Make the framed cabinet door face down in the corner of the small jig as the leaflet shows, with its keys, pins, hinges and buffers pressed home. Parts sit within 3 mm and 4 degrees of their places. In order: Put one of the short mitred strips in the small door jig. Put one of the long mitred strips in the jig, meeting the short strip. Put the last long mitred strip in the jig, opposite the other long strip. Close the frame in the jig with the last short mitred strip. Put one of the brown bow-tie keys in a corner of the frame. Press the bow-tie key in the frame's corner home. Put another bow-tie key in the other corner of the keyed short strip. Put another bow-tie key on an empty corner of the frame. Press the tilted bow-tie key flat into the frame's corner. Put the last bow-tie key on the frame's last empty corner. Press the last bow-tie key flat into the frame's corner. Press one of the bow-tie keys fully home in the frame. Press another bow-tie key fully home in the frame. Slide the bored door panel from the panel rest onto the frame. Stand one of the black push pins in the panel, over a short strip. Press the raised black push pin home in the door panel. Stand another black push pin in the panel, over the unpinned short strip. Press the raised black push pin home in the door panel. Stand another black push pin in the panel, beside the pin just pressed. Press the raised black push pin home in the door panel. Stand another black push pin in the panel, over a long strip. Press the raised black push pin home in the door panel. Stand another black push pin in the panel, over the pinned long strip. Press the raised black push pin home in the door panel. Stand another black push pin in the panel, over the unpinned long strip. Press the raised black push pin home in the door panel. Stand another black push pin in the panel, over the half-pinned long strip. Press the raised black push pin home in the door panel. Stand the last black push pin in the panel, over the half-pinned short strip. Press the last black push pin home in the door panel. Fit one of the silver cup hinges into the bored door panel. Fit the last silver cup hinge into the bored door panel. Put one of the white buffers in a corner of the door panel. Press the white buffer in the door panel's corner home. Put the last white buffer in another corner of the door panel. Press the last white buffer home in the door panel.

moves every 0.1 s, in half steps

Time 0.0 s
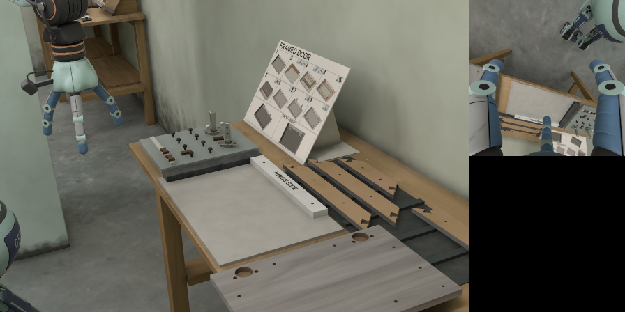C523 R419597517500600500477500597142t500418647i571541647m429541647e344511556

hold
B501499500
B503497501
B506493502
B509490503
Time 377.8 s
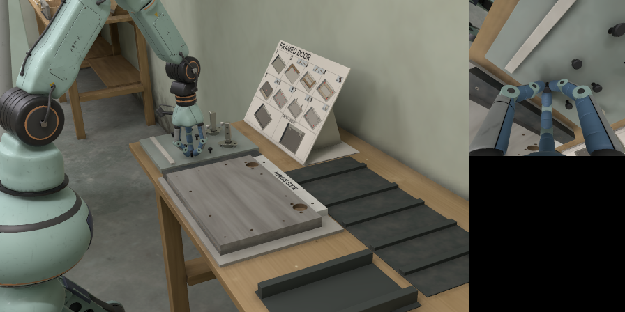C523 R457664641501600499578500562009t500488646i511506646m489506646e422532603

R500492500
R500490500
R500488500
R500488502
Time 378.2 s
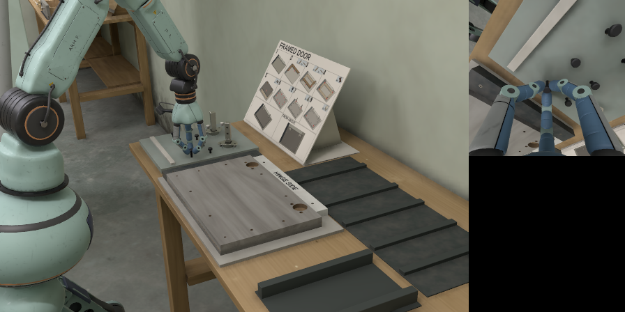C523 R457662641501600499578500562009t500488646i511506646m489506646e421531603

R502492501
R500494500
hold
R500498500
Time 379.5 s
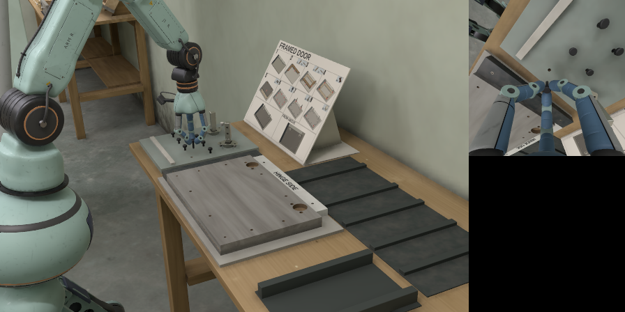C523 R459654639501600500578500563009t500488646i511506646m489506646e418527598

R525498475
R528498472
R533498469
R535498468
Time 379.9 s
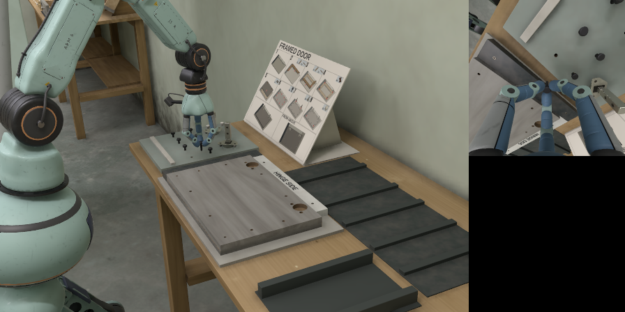C523 R467654632500600500578500563009t500488646i511506646m489506646e420527596

R537498468
R539498465
R536498464
R534500465
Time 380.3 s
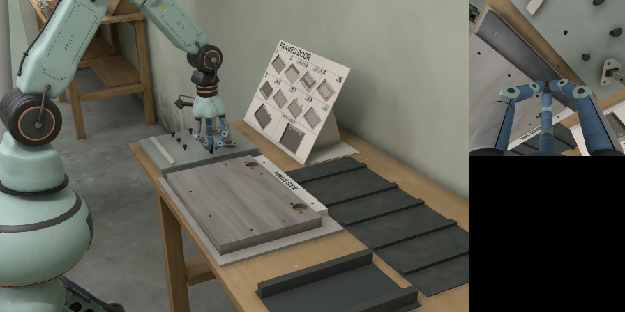C523 R475653625500600500578500562009t500488646i511506646m489506646e423528593

R532500465
R533500467
R530504470i490495494
R525508475
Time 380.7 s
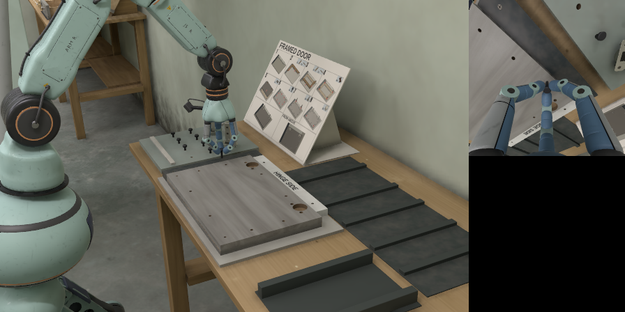C523 R482654618500600500578500562009t500488646i511506646m489506646e426529590

R518506483
R512502489
R505502495
hold
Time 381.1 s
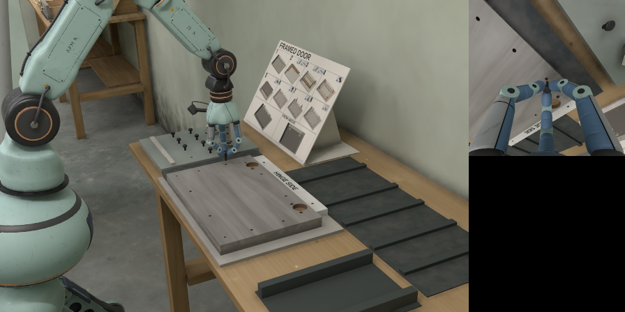C523 R484655616500600500578500562009t500488646i511506646m489506646e428530590

R500500500
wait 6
R500502500
hold
R498504500
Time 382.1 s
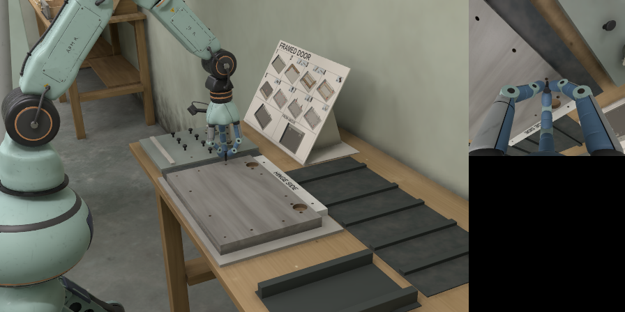C523 R484655616501600499578500562009t500488646i511506646m489506646e428530590

R498506500
R500506500
R500504500
R500504500
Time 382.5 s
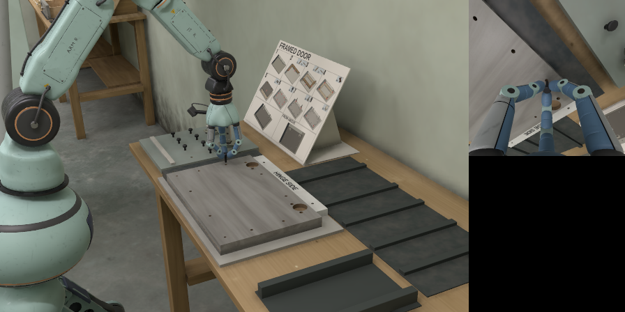C523 R484656616501600499578500562009t500488646i511506646m489506646e429531590

hold
hold
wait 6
R498500499
R498502499
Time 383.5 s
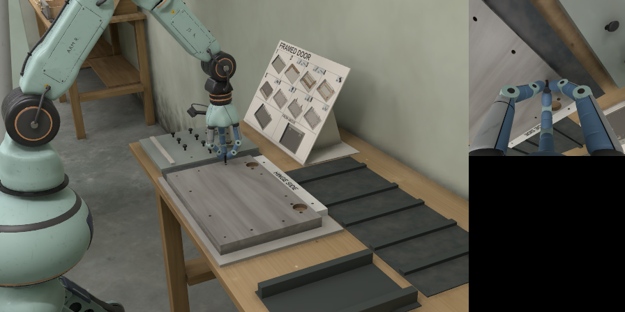C523 R483656616501600499578500562009t500488646i511506646m489506646e429531590

hold
R500502498
hold
hold
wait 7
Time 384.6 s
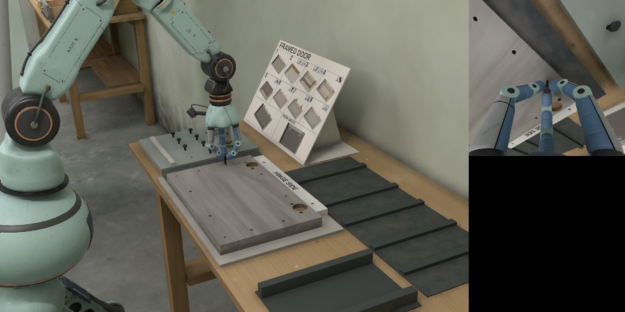C523 R483657615501600499578500562009t500488646i511506646m489506646e429531590

R500502500i491495495m507495497
R500504502
R500504502
R500504500
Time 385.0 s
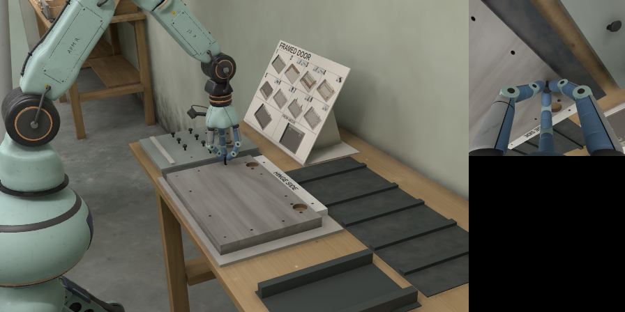C523 R483657616501600499578500562009t500488646i511506646m488506646e429531590

R500506500
R500506500m509496496
R500500500
hold
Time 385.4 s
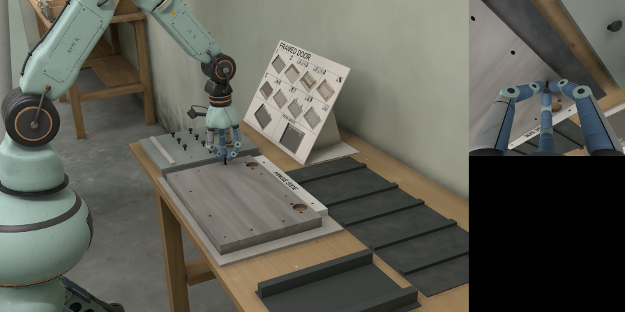C523 R483657616501600499578500562009t500488646i510506646m488506646e429531590

hold
R500500500
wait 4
Ri492495496m509496495
hold
hold
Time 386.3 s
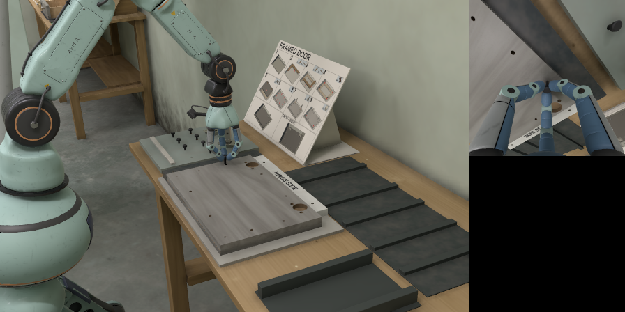C523 R483657616501600499578500562009t500488646i511506646m488506646e429531590

hold
R502500500
hold
hold
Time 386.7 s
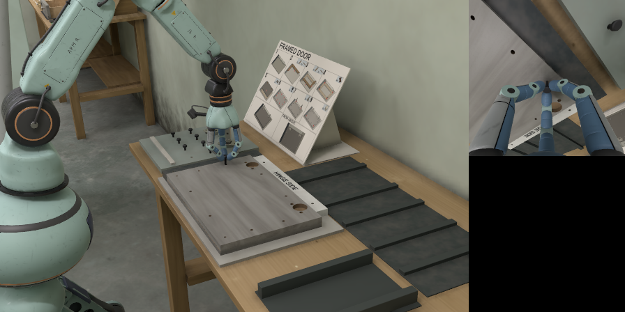C523 R483657616501600499578500562009t500488646i511506646m489506646e429531590

R500498500
hold
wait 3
R500502500
hold
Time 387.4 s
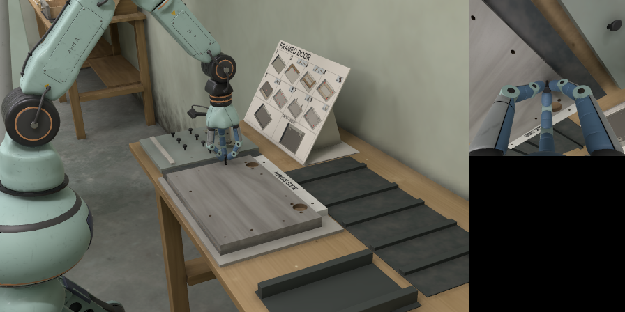C523 R483657616501600499578500562009t500488646i511506646m489506646e429531590

R500502500
R500504500
R500506500
hold
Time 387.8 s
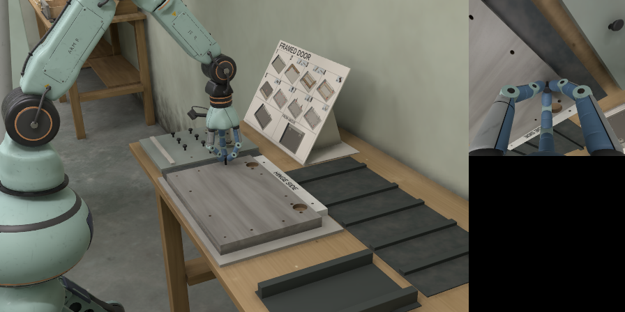C523 R483658616501600499578500562009t500488646i511506646m489506646e430532590

R500504498
R500504498
R500504500
R500506500
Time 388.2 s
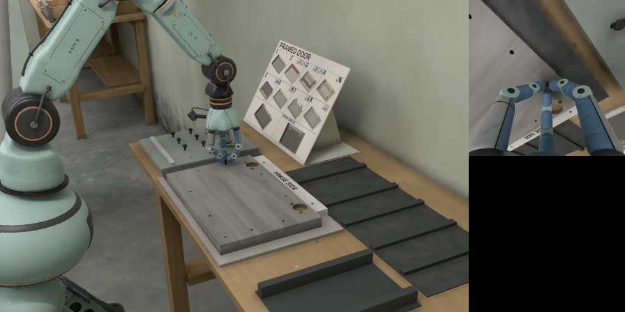C523 R483659615501600499578500562009t500488646i511506646m489506646e430532590

R500506500
R500506500
R500500500
R500498500
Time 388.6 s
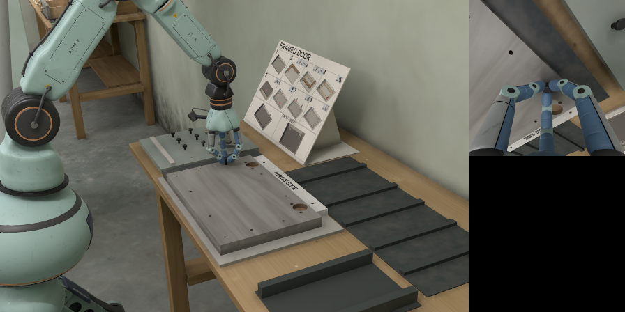C523 R484659615501600499578500562009t500488646i511506646m489506646e430532591

hold
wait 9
R498500500i490496495m508496496
R498502500
hold
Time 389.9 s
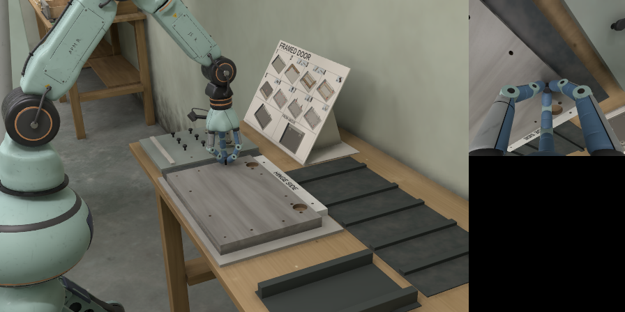C523 R483659615501600499578500562009t500488646i511506646m489506646e430532591

R500504502
Rt499505498i492496496m507497497
R500506500i491496495m508496496
Rt499506497
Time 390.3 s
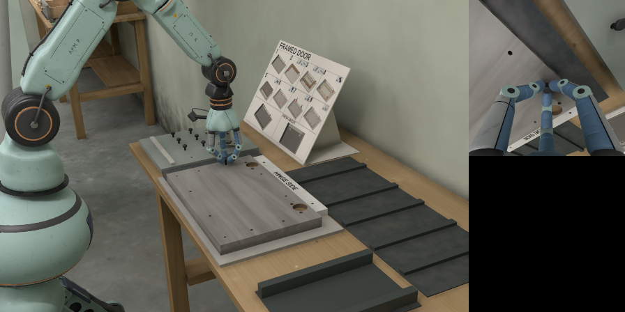C523 R483660616501600499578500562009t500488646i511506646m489506646e430533591

hold
R498506500
hold
hold
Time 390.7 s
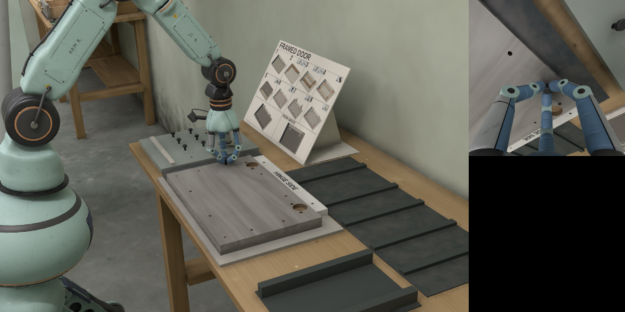C523 R483660616501600499578500562009t500488645i511507646m488506646e430533591

R500506500
hold
hold
hold
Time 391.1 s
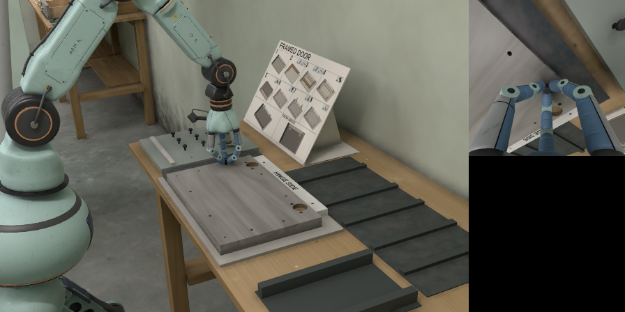C523 R483660616501600499578500562009t500488645i511507646m488506646e431533591

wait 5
Rt500503498i494497497m506498497
Rt500501500i499499500m501499500
R498502500t500499500i501501500m499501500
Rt500497500i503502500m497502500
Rt500496500m497502500
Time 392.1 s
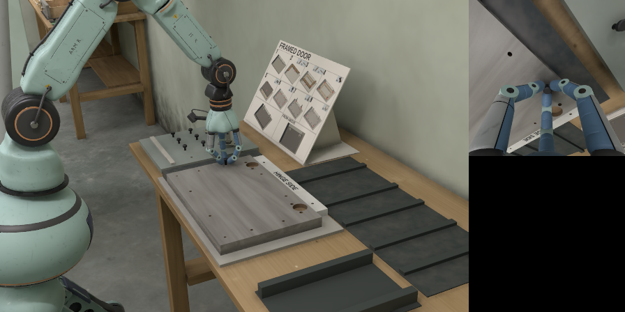C523 R483660616501600499578500562012t500487646i512507646m487507646e431533591

Rt500497500i502501500
Rt500498500i502501500
Rt500498500i502501500
Rt500498501m499501500
Rt500498501
R500498500
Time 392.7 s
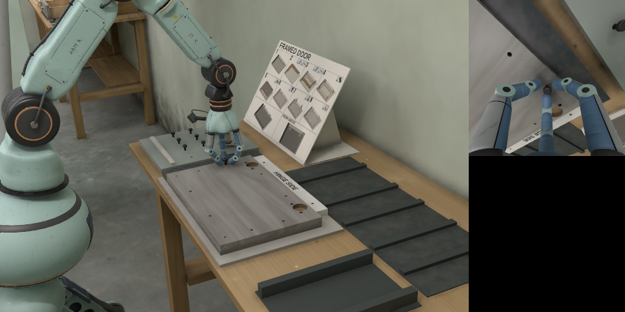C523 R483660616501600499578500562021t500482646i516510646m484509646e431533591

hold
Ri501500500
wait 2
R502492500
R502482500
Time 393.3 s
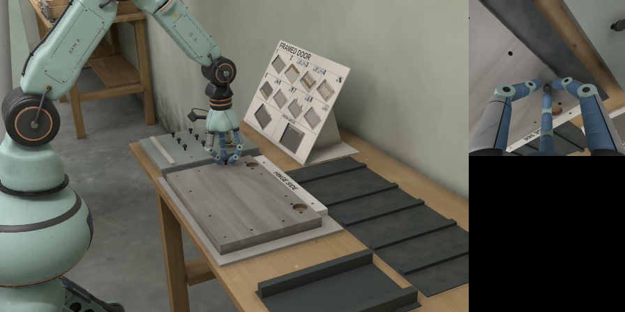C523 R483659616501600499578500562022t500481646i516510646m484510646e430532591

R500478500
R500480500
hold
hold
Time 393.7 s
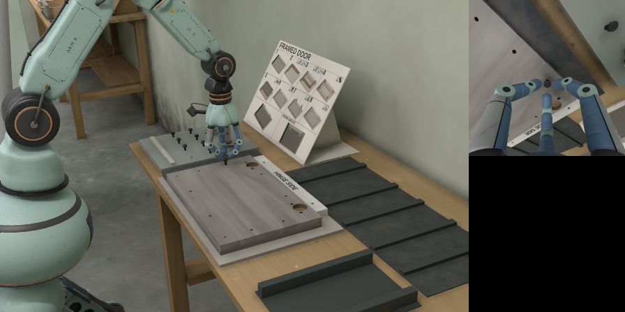C523 R483656616501600499578500562022t500481646i516510646m484510646e428531590

R500500500
hold
Rt500504500i497498500m503498500
hold
Rt500505500i497498500m503498500
Rt500505500i496498500m504498500
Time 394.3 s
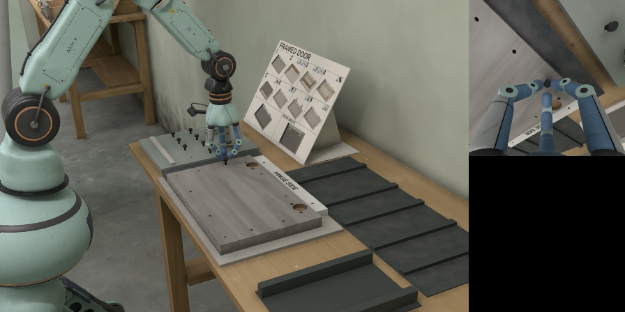C523 R483656616501600499578500562015t500486646i514508646m486508646e428531590

Rt500504500m504498500
Rt500505500i496498500m504498500
Rt500505500i496498500m504498500
Rt500505500i496498500m504498500
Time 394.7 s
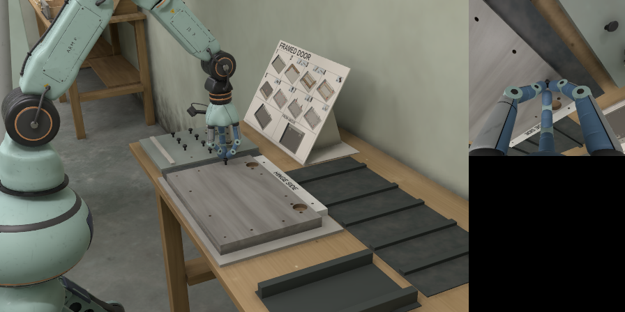C523 R483656616501600499578500562005t500492647i510506646m491506646e428531590

Rt500504500i496498500m504497500
Rt500503500i496497500m504497500
Ri496497500m504497500
Rt500504498i496497497m505497497
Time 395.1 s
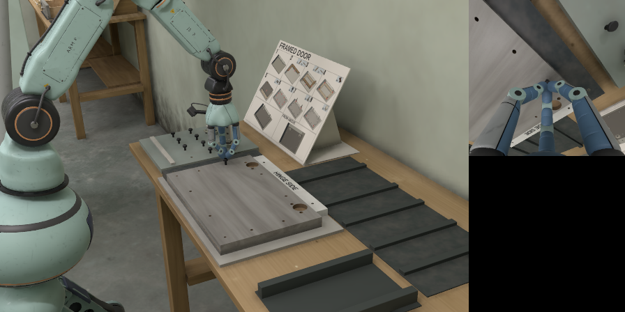C523 R483656616501600499578500562000t500493648i507504648m493504648e428531590

Rt500509496i491495494m509494494
Rt500511495i489493493m512493493
Rt500510495m511493493
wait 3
R500502500
R502506500
R502506500
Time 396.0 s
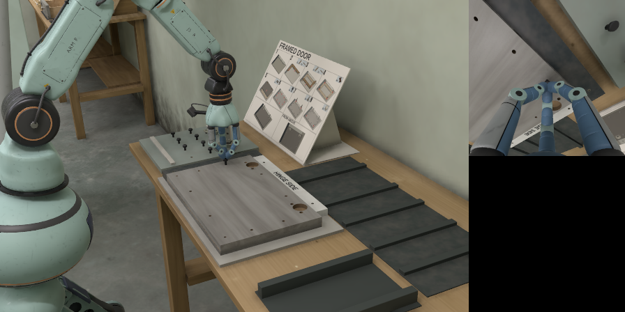C523 R483656616501600499578500562000t500495647i506504647m494504647e429531590

R500504500
R498506500
R498508500
R500508500
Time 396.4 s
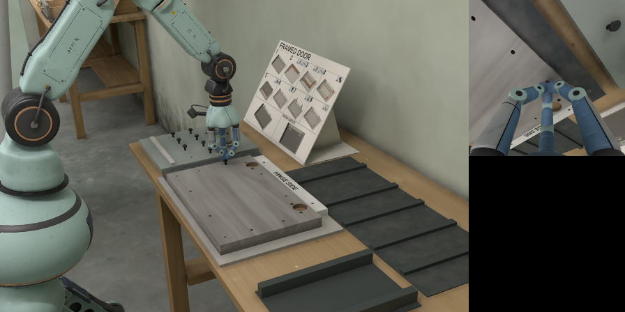C523 R483657616501600500578500562000t500495647i506504647m494504647e429531590

R500508500t500508496i492494495m509494495
R500510498i492495495m508494495
R500510498
R498510500i494496496
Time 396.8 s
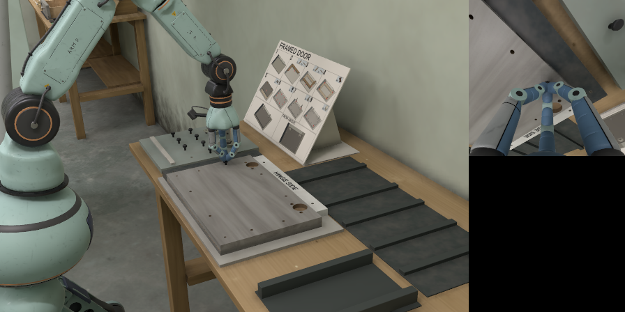C523 R483658615501600500578500562000t500496647i505504646m494505647e430532590

R498510500
R500500500
hold
Rt500506497
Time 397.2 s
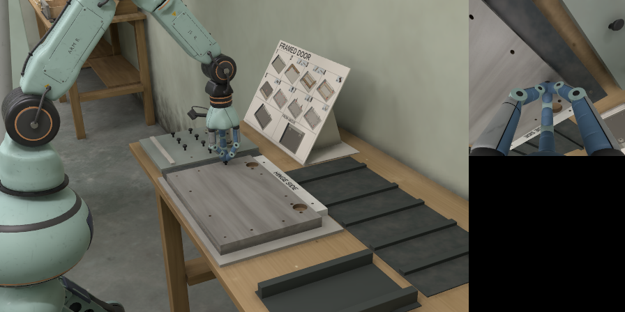C523 R483658615501600499578500562000t500496647i505504646m495504647e429532590

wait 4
R498500500t500504498i496497498m505496497
hold
Rt500505498i495496498m506496497
Rt500506497i494496497m507495496
Ri493495496m508495495
R500506500
R500512500
R498514500
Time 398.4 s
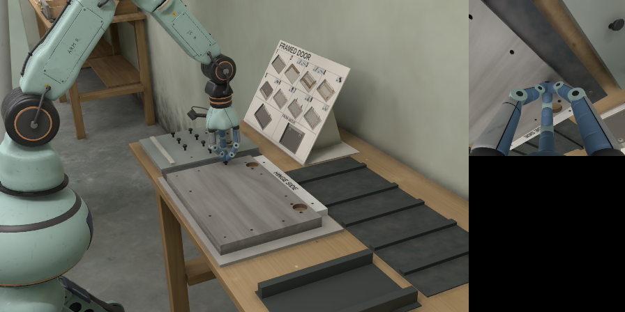C523 R483658615501600500578499562000t500496647i505504646m494504647e430532590

R498516500
R498516500
R498516500
R498516500
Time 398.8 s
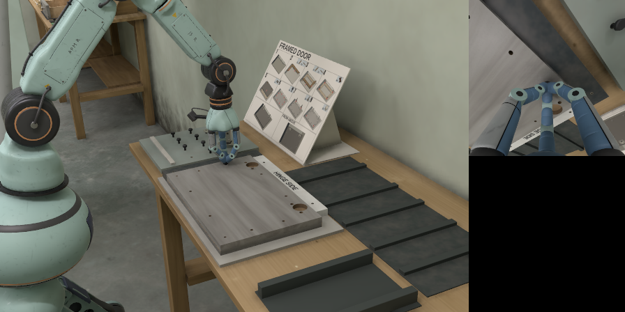C523 R483659616501600500578499562000t500496647i505504646m494504647e430532591

hold
R498514500
R498516500
R498516500
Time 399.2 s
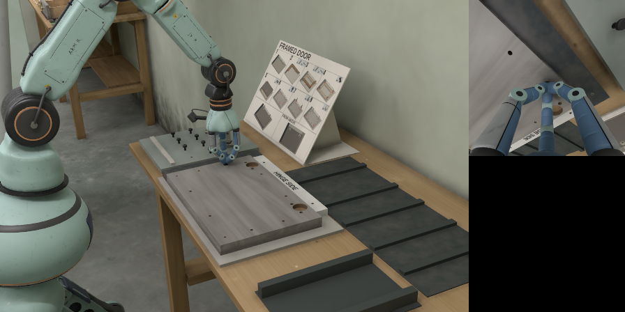C523 R483660615501600500578499562000t500496647i505504646m494504647e430533591

R498518500
hold
R498520500
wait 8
R500494502i494496497m507495496
R499488504t500500498i499499498m502498497
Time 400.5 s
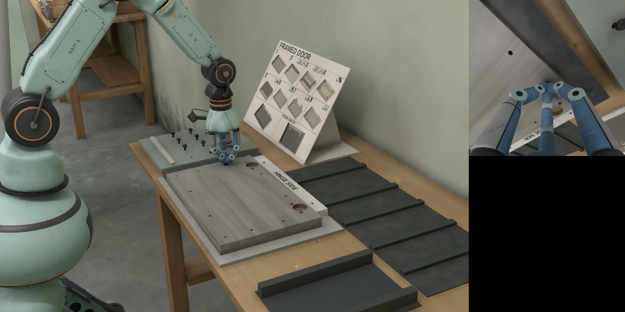C523 R483659615501600499578500562000t500496647i505504646m495504647e430532591

R491482513t500490500i507503500m493503500
R481478521t500487500i512506500m488506500
R467480539t500486500i511506501
R454488555t500492500
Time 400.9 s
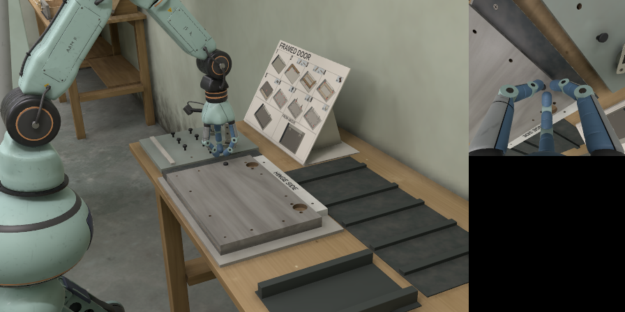C523 R481656619501600499578500562013t500485647i512507646m487507646e426530592

R451494558
R452496555
R453498557
R452502562
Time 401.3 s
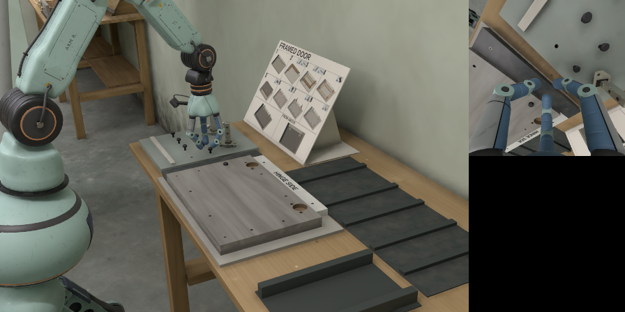C523 R469654633501600499578500562024t500480647i517510647m483510646e421528596

R448504565
R448506565
R452508562
R458508556
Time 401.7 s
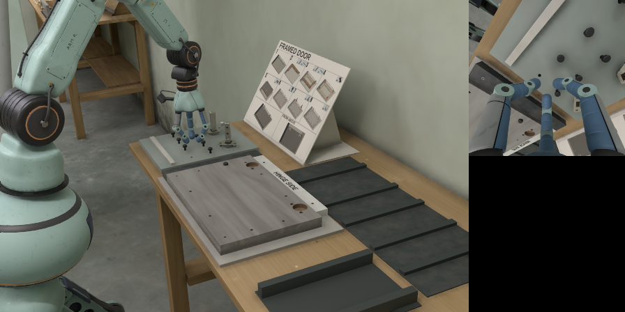C523 R458655647501600499578500562024t500480647i517510647m483510646e418529603

R466508546
R476510535
R485514520
R492516510
